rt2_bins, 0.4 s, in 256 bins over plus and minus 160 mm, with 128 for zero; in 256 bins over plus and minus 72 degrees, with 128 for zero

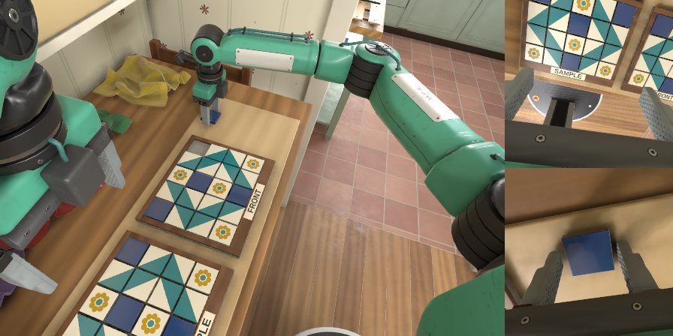R 622 -590 869, -1 0 -100, -8 -100 0, 57. L 576 -82 1154, 0 0 -100, 0 -100 0, 110. Base. Camera 399 15 1435, 8 -62 -78, -96 -25 9

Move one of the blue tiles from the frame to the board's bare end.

0 129 128 131 128 128 128 158 128 128 128 128 128 128 0 128 128 128
